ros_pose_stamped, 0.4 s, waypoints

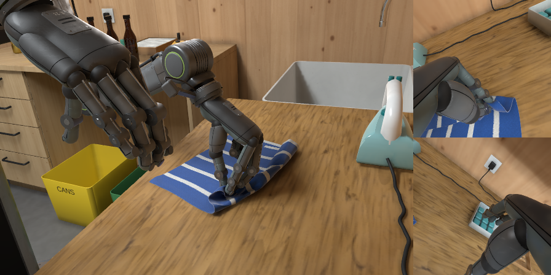R 680 -203 226, 0 0 -100, 100 0 0, 114, tips 18 -13 147, 25 124 148, 5 125 149, -15 125 145, -33 123 122. L 735 25 31, -7 -24 -97, -99 -6 8, 0, tips 18 -45 148, 29 -58 149, 7 -58 150, -12 -51 66, -26 -50 60. Camera 961 -512 410, -40 81 -43, 91 41 -7
right_pose: {position: {x: 0.6797, y: -0.2027, z: 0.2255}, orientation: {x: -0.707, y: -0.707, z: 0.001, w: 0.001}}
right_gripper: {position: 0.1142}
right_thumb: {thumb_x: 0.0177, thumb_y: -0.0126, thumb_z: 0.1470}
right_index: {index_x: 0.0251, index_y: 0.1241, index_z: 0.1484}
right_middle: {middle_x: 0.0047, middle_y: 0.1246, middle_z: 0.1491}
right_ring: {ring_x: -0.0149, ring_y: 0.1251, ring_z: 0.1447}
right_little: {little_x: -0.0334, little_y: 0.1229, little_z: 0.1224}
left_pose: {position: {x: 0.7354, y: 0.0254, z: 0.0305}, orientation: {x: 0.726, y: -0.676, z: 0.059, w: 0.112}}
left_gripper: {position: 0.0000}
left_thumb: {thumb_x: 0.0177, thumb_y: -0.0447, thumb_z: 0.1484}
left_index: {index_x: 0.0290, index_y: -0.0578, index_z: 0.1490}
left_middle: {middle_x: 0.0073, middle_y: -0.0579, middle_z: 0.1496}
left_ring: {ring_x: -0.0119, ring_y: -0.0509, ring_z: 0.0664}
left_little: {little_x: -0.0261, little_y: -0.0499, little_z: 0.0602}

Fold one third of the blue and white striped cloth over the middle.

right_pose: {position: {x: 0.6795, y: -0.2025, z: 0.2257}, orientation: {x: -0.707, y: -0.707, z: 0.000, w: 0.000}}
left_pose: {position: {x: 0.7278, y: 0.0222, z: 0.0444}, orientation: {x: 0.699, y: -0.704, z: 0.060, w: 0.106}}
left_gripper: {position: 0.0368}
left_thumb: {thumb_x: 0.0180, thumb_y: -0.0265, thumb_z: 0.1484}
left_index: {index_x: 0.0287, index_y: -0.0842, index_z: 0.1500}
left_middle: {middle_x: 0.0073, middle_y: -0.0805, middle_z: 0.1494}
left_ring: {ring_x: -0.0119, ring_y: -0.0489, ring_z: 0.0744}
left_little: {little_x: -0.0246, little_y: -0.0466, little_z: 0.0699}
